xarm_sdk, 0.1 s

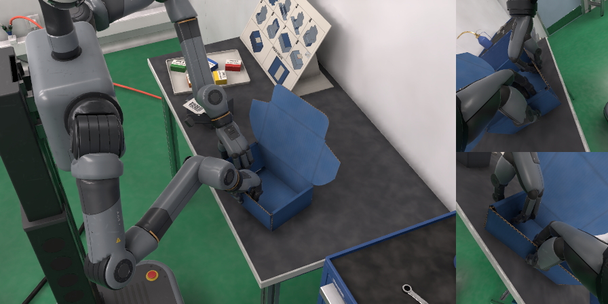R 422 -149 39, 0 0 -100, 91 40 0, 0, tips 17 39 123, 24 53 125, 6 53 125, -13 52 120. L 431 -33 51, 0 -1 -100, -35 94 -1, 34, tips 17 -24 123, 26 -72 124, 6 -76 124, -15 -71 121. Base. Camera 51 -1138 1271, 22 67 -70, 94 -33 -2
right.set_servo_cartesian([421.5, -149.1, 39.3, 179.9, 0.0, 113.8])
right.set_gripper_position(0)
right.move_thumb(16.9, 38.7, 123.2)
right.move_index(24.0, 53.1, 124.7)
right.move_middle(5.6, 53.0, 124.6)
right.move_ring(-13.0, 52.0, 120.4)
left.set_servo_cartesian([430.9, -32.7, 50.9, -179.2, 0.0, -159.8])
left.set_gripper_position(303)
left.move_thumb(16.8, -23.5, 122.7)
left.move_index(25.9, -72.5, 124.2)
left.move_middle(5.6, -76.0, 124.4)
left.move_ring(-14.8, -71.3, 121.4)
base.move(0.0, 0.0, 0.0)

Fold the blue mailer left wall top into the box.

right.set_servo_cartesian([421.6, -149.1, 38.9, 180.0, 0.0, 113.9])
right.move_thumb(19.6, 57.7, 115.8)
right.move_index(23.0, 40.4, 119.9)
right.move_middle(5.6, 49.8, 123.3)
right.move_ring(-13.1, 50.2, 119.3)
left.set_servo_cartesian([430.5, -33.3, 49.5, -179.2, -0.1, -159.9])
left.set_gripper_position(155)
left.move_thumb(17.3, -29.6, 122.2)
left.move_index(25.9, -68.0, 123.7)
left.move_middle(5.6, -74.6, 124.4)
left.move_ring(-14.8, -69.4, 120.4)
